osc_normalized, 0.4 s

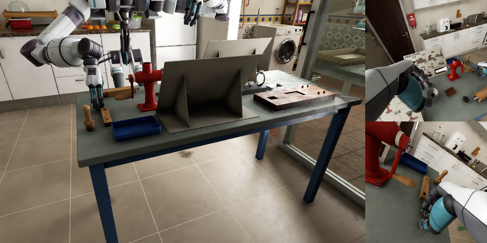R 735 -285 804, 0 0 -100, 98 -21 0, 33, tips 22 32 153, 34 85 155, 9 85 154. L 574 230 1132, 0 -34 -94, -100 0 0, 30, tips 21 -33 153, 34 -83 155, 9 -83 155. Base. Camera 1776 -312 1230, -81 35 -47, 39 92 1

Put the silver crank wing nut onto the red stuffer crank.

[0.000, -0.001, -0.004, 0.000, 0.000, 0.000, 0.59, -0.001, 0.028, -0.001, 0.001, -0.031, 0.000, 0.000, -0.027, 0.001, 0.000, 0.000, 0.000, 0.000, 0.000, 0.000, 0.49, 0.000, 0.000, 0.000, 0.000, 0.000, 0.000, 0.000, 0.000, 0.000, 0.000, 0.000, 0.000]
